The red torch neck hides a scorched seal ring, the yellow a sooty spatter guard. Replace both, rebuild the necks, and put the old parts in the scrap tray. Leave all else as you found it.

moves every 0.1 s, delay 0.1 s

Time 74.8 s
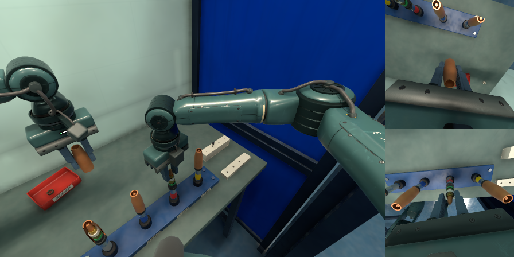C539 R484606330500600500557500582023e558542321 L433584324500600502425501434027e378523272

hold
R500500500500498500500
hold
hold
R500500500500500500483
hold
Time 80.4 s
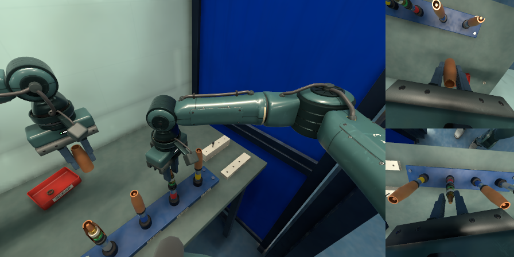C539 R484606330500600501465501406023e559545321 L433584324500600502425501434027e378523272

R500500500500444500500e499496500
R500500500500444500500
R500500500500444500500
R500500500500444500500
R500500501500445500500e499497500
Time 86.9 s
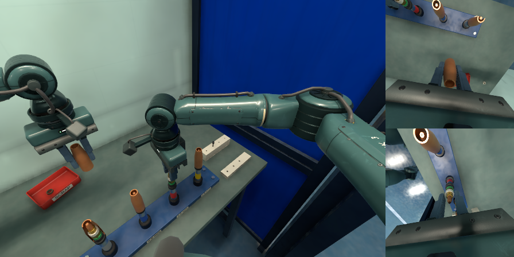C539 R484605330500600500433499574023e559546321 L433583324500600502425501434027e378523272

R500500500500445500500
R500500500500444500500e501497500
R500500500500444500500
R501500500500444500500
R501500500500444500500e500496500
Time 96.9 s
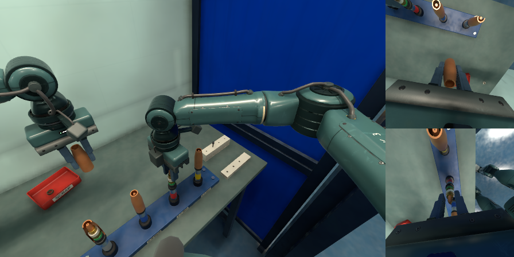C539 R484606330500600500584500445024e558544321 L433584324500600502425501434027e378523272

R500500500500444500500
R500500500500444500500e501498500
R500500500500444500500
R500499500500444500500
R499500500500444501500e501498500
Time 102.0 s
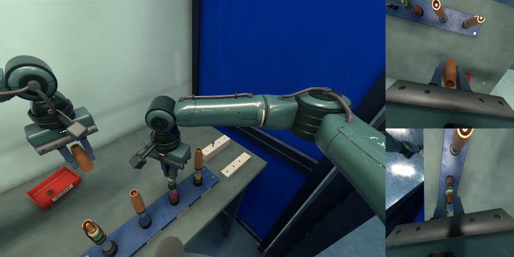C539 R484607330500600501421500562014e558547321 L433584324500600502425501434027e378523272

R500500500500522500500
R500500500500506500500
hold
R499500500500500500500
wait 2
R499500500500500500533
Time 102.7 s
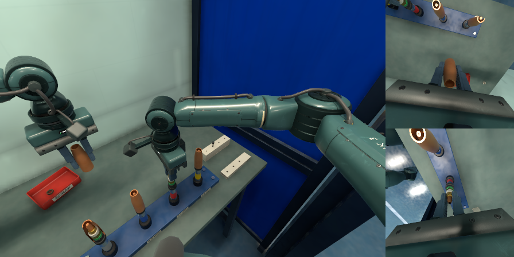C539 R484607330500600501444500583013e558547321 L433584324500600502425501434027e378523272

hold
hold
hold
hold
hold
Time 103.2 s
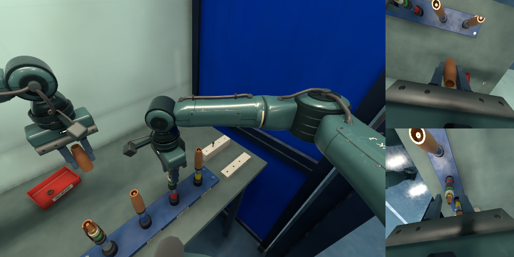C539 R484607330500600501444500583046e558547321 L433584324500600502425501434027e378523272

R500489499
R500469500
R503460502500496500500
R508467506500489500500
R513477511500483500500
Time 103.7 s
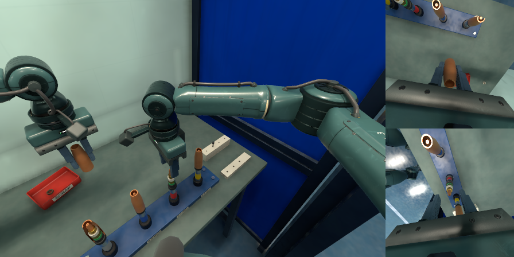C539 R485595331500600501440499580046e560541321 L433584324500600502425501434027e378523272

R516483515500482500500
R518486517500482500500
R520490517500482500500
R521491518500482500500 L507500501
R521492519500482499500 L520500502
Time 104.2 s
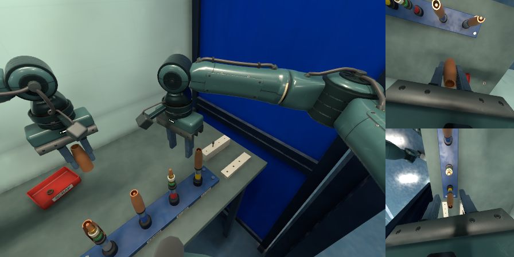C539 R494587339500600501417499556046e568538321 L433584324500600502425501434027e379523272

R521493519500482499500e514493497 L533500504
R522495519500482500500 L543501505e525492528
R522496518500482500500 L548502506e530492531
R522496519500482500500 L549502506e533494531
R521497519501482500500 L549503505e534497529
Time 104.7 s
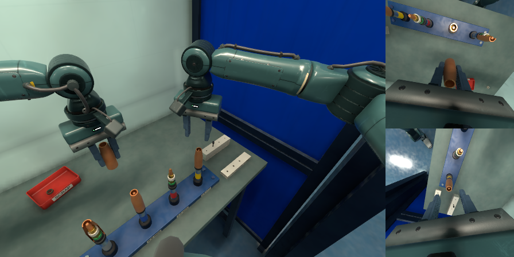C539 R506583349500600501403500525046e575535319 L453584327500600501425501434027e392520287

R521497519501482500500 L548504505e536498527
R521498519500482500500 L548505505e538499525
R522500519500482500500 L547507505e539502523
R519502517500483500500 L539508505e534503518
R516505514500486500500 L527510503
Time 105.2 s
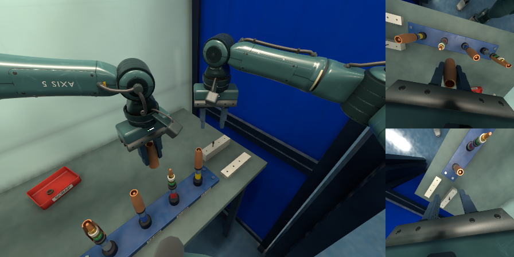C539 R517582359500600501400500492046e580535318 L479587329500600501425501434027e412520300

R510505509500490499500 L514509502
R504503504 L505504501
hold
hold
hold
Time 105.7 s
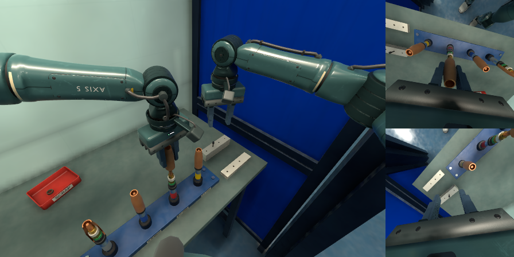C539 R521584362501600501402501480046e581536318 L485590330501600501425501434027e416521302

hold
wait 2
L500510499
L500521499
L500524499
L500521500
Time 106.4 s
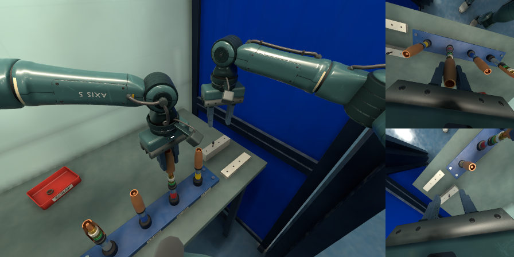C539 R521584362501600501402501481046e581536318 L485596330500600501425501434027e416525303

L500517500
L500513500
L500507500
hold
hold
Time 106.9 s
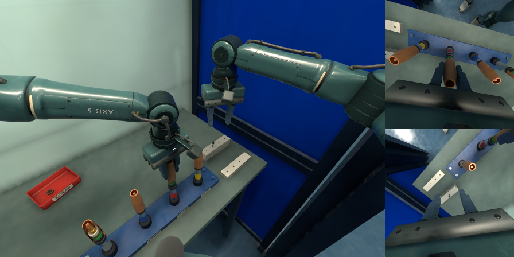C539 R521584362501600501402501481046e581536317 L485603330501600501425501434027e416528303

L500507500
L500514500
L500517500
L500514500
L500508500
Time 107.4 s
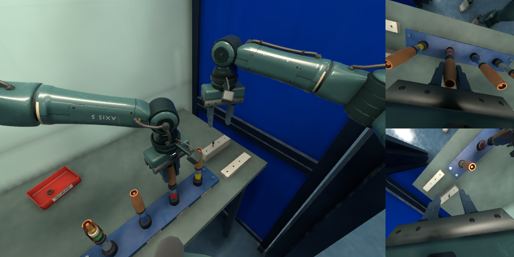C539 R521584362501600501402501481046e581536317 L485609330501600501425501434027e417531304

hold
hold
hold
L500504499
L500509499
L500512500499500500500
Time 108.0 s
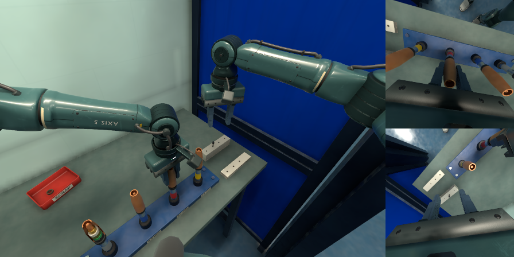C539 R521584362501600501402501481046e581536318 L484611330500600502425501434027e417532304

L500512500
L500513500
hold
hold
L500504499
L500497500
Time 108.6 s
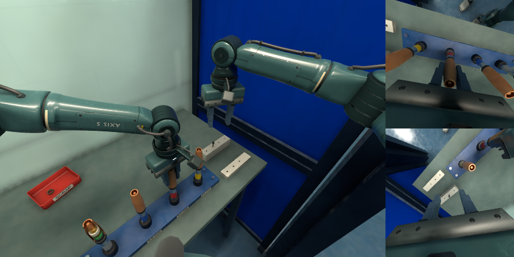C539 R521584362501600501402501481046e581536318 L484612331500600501425501434027e418533305

L500496500
hold
hold
hold
L500496500500500500519
hold
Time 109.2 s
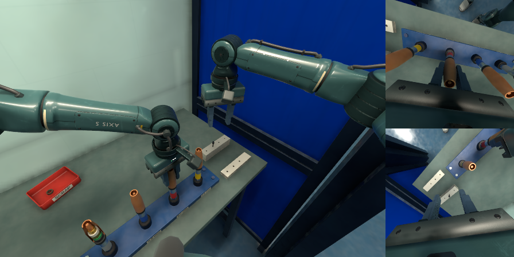C539 R521584362501600501402501481046e581536317 L484612330500600501425501434027e417533304

hold
hold
R499501500500499500500 L500499500
R495502495500495500500 L500488500e501489499
R489504490500490500500 L500474500e498483497
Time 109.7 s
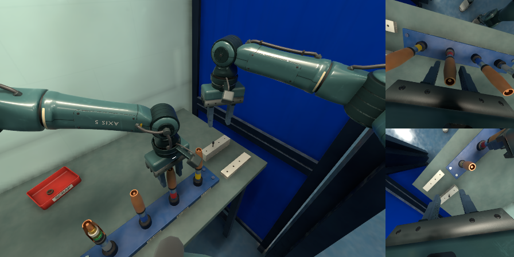C539 R520584362501600501402501479046e580536318 L484610330500600501425501434046e417531304

R484507485500486500500 L500463499e495480495
R481509483500484500500 L497458499
R481510483500483500500 L486460499
R481510483500483500500 L472464498
R481512484500483500500 L460472496
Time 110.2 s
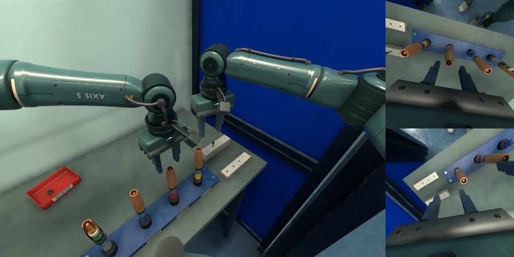C539 R512588355501600501410501456046e578538318 L482592330500600501425501434046e414522301

R483513485500484500500 L455481495
R488513489500487500500 L458492496
R494510494500492500500 L466498497
R498506498500496500500 L481501499
hold
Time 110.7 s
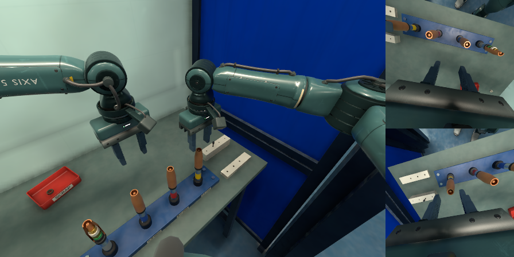C539 R505594348501600502424501435046e574542319 L460583328501600501425501434046e395520289

L500501500
R500500500
hold
hold
R500511500499500501500
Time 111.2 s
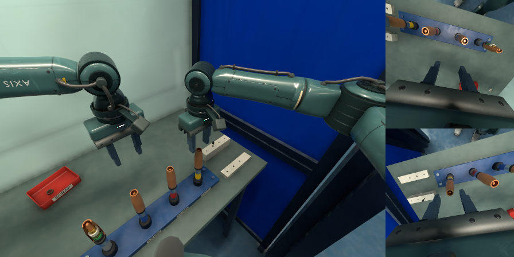C539 R505594348501600502425501434046e574542319 L460583328500600501425501434046e395520289

R500523499
R501531500499500500500
R500532500e499513499
R500528500e499510499
R500521500
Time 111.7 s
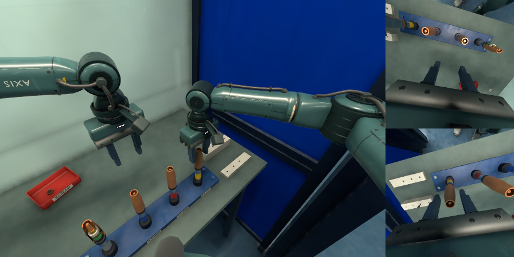C539 R505609348500600500425500434046e574548319 L460584328500600501425501434046e395520289

R500512500
hold
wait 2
R500500500500500500468 L500500500500500500488
hold
hold
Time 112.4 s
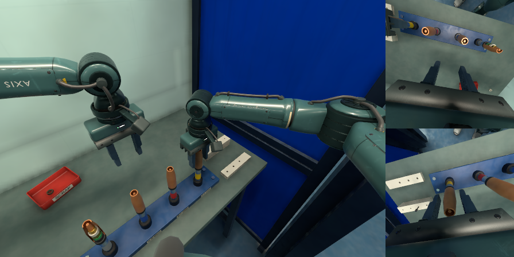C539 R505612348500600500425500434039e574550319 L460584328500600501425501434041e395520289

hold
hold
hold
R500495500
R500487500
R500474500
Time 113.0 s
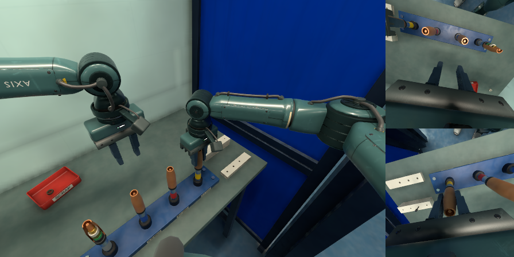C539 R505611348500600500425500434027e574549319 L460584328500600501425501434034e395520289

R500466499
R500460500
R500458500
R507461506e504479499 L507500503
R519466516e509481498 L520501509e519497513
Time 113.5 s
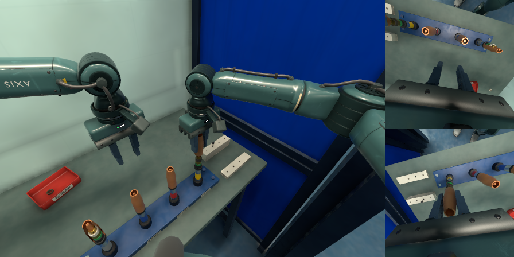C539 R505592348500600500425500434027e575540319 L460584328500600501425501434034e396520290

R530474526e514487496 L534502516e532496521
R536484532e515492495 L544502520
R538491534e512494496 L548504521
R539495534500500500500 L548506521
R539497535 L548508522
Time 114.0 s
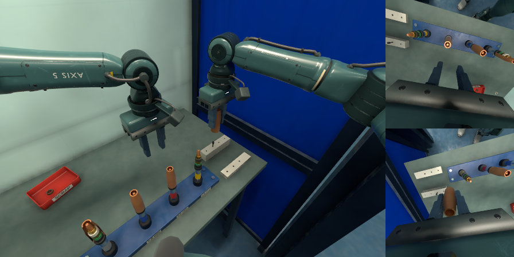C539 R522581363500600500425500434027e582535317 L480585337500600501425500434034e417520302

R539500534 L548509522
R536504531 L545516520
R530508526 L540524518
R519508517 L528532513
R508504508 L512537506
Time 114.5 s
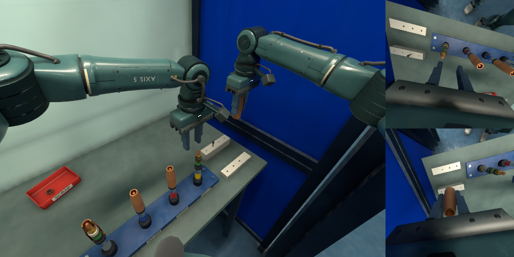C539 R541583379499600500425499434027e582536317 L504594347500600500425500434034e441529308

L501536501
L499529500
L500519500
hold
L500502500
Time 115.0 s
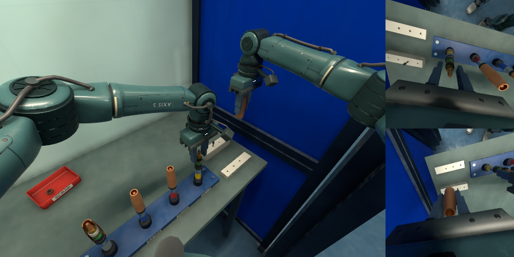C539 R542583380500600500425500434027e582536317 L505608348500600501425501434034e443536309

hold
hold
hold
L500500500500500500482
hold
hold
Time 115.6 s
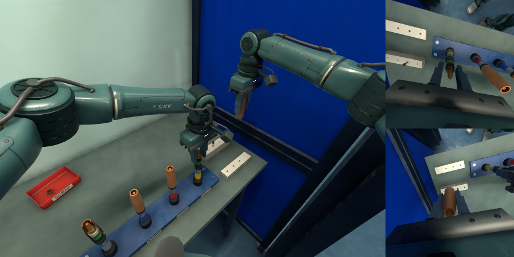C539 R542583380500600500425500434027e582536317 L505608348500600501425501434025e443536309

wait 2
L500499500500500500495
L500494500e499493499
L500484500
L500474500
L500466500
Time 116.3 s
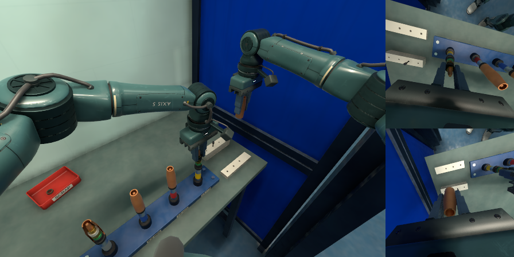C539 R542583380500600500425500434027e582536317 L505604348500600501425501434020e443532309

L488470500
L467481500500500501500
L450494501501500501500
L443503502501500501500
L443508501501500501500
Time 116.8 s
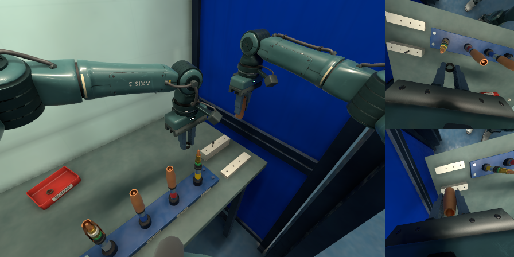C539 R542583380500600500425500434027e582536317 L490594349500600503425501434020e426526306

L444510501501500501500e457499487
L445512501501500501500
L444513501501500502500
L445514501
L445514502501500501500
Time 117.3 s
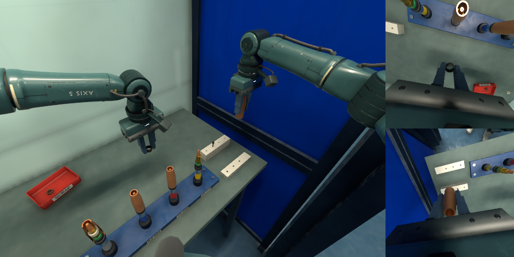C539 R542584380500600500425500434027e582536317 L463599349498600505425501434020e408527300

L444515501501500501500
L445516501501500501500
L445516501501500501500e475506481
L446517502502500502500e478505481
L446517502e481507483
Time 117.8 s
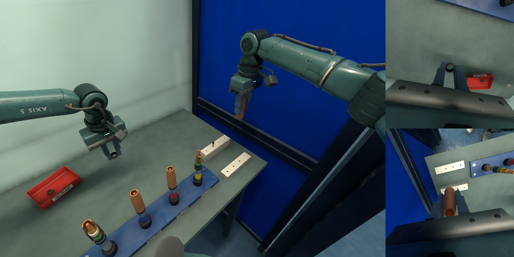C539 R542584380500600500425500434027e582537317 L430609350496600507425501434020e389532287

L446518501501500501500
L446518501501500501500
L446520501502499501500
L447520502502499501500
L447521501501500502500
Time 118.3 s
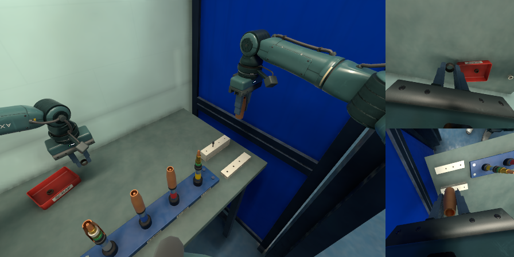C539 R542584380500600500425500434027e582537317 L401619351494599509425502433020e381538279

L449523501501500502500
L450526501502500501500
L459525501
L472523501501500501500
L486516501
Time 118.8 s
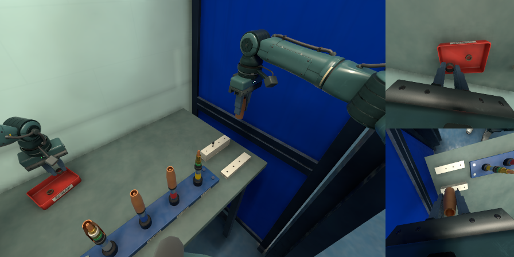C539 R542584380500600500425500434027e582537317 L376632352492599511425502433020e381547277

L495507501
hold
hold
hold
hold
L502507497
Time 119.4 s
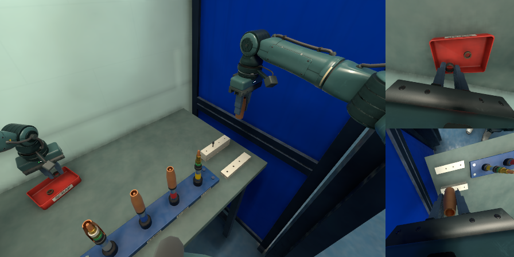C539 R542584380500600500425500434027e582537317 L373635352492599511425501434020e381548278

L503514494
L502520495
L501522498
L501518500e506506505
L500510500
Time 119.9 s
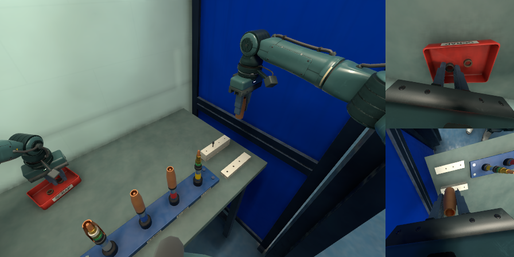C539 R542584380500600500425500434027e582537317 L374644350492599511425501434020e382552278

L499503501
hold
hold
hold
L500500500500500500514
hold
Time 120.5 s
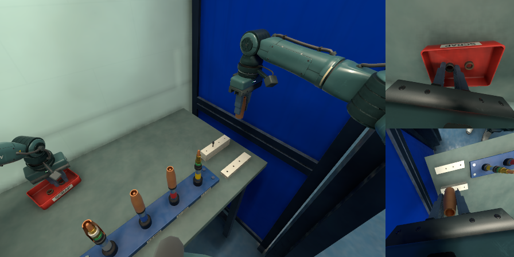C539 R542584380500600500425500434027e582536317 L374645351492599511425501433021e383552280

hold
hold
L500491500
L500475500
L494468493500499499500
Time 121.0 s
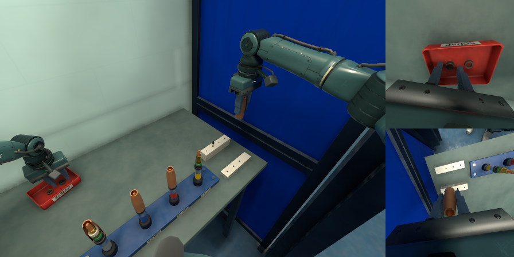C539 R542584380500600500425500434027e582536317 L374640351492599512425501434034e382550278

L482472480499496498500
L472482470498494498500
L468491465497493497500
L467498463497493497500
L466501463498494497500
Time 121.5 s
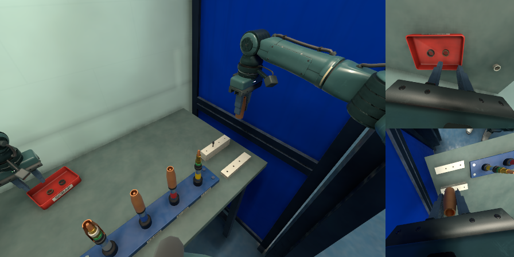C539 R542584380500600500425500434027e582536317 L360632335495600508433502426034e372544264

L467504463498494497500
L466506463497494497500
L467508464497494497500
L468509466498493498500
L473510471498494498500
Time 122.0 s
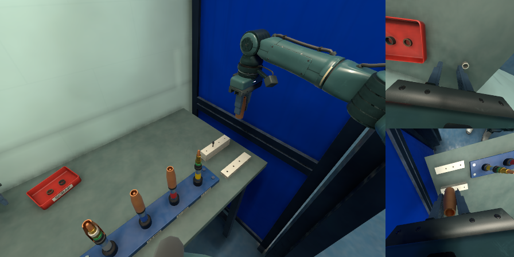C539 R542584380500600500425500434027e582536317 L343635316499600503442502419034e368546252

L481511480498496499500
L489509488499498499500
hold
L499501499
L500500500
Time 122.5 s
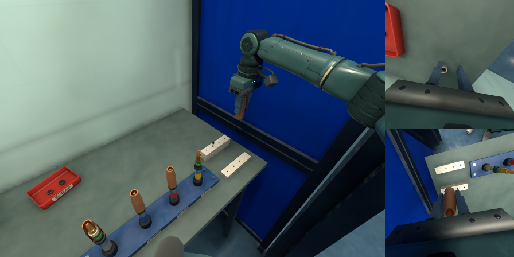C539 R542584380500600500425500434027e582536317 L337639310501600502445502417034e368547251

hold
hold
L494497510502500504500
L489495519504500507500
L488497521505499507500
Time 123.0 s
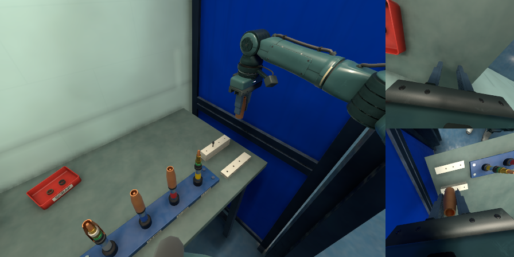C539 R542584380500600500425500434027e582536317 L335638314496600504445501417034e368547253

L491500517504500506500
L494501509e503499507
L498501503501500501500e501498504
hold
hold
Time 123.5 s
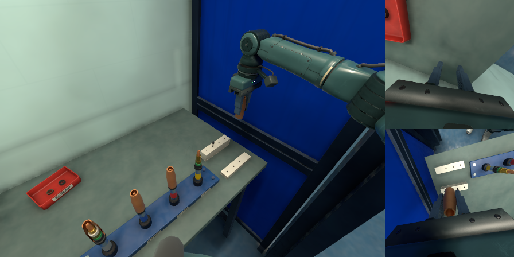C539 R542584380500600500425500434027e582536317 L332638319491599508445502417034e369548256

hold
hold
L497499505502500504500
L494499511505500508500
L491498517507500511500
L488498520508499513500
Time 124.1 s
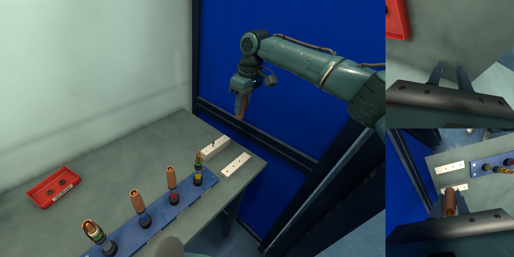C539 R542584380500600500425500434027e582536317 L330637322483598513445502417034e369547256

L488499521509499513500
L490500520509500513500
L493501514506500510500
L495502510504500507500
L497503504503500504500
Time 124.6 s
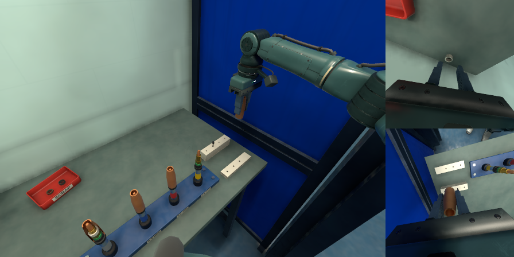C539 R542584380500600500425500434027e582536317 L325637331463589525445501416034e370548259

hold
hold
L500499500
hold
hold
hold
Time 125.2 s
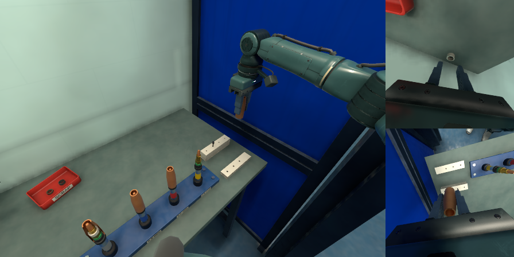C539 R542584380500600500425500434027e582536317 L325638332461588527445502416034e370548259

L498508502
L496515504
L498517503
L499514501
R500499499 L500511500
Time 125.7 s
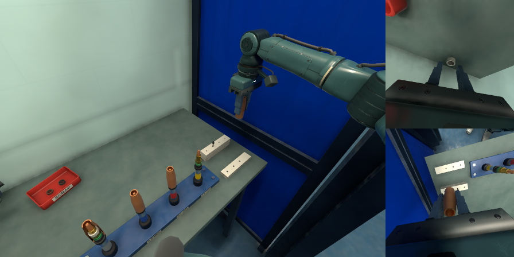C539 R542584380500600500425500434027e582536317 L324644333461588527445502416034e373552263

L500508500
L500504500
hold
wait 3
L500501500500500500482
hold
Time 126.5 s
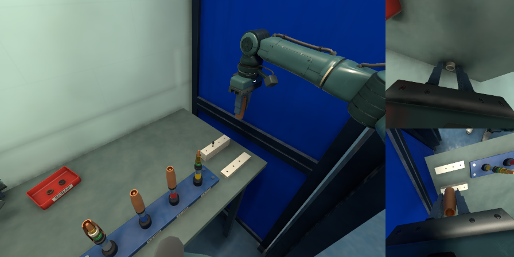C539 R542584380500600500425500434027e582536317 L324646333461588527445502416034e373554264

hold
hold
hold
hold
L500501500500500500496
